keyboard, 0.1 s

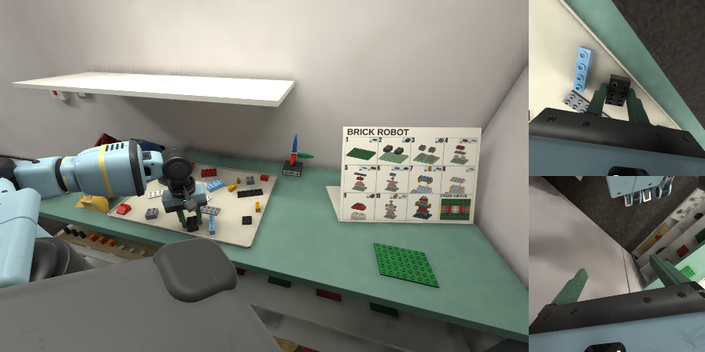R 318 103 -229, 0 100 0, -64 0 77, 110. L -223 467 434, -1 100 0, -95 -1 -32, 35. Base. Head 50 34. Camera 489, 0 56 83, 100 0 0

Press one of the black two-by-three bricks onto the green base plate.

L> x34
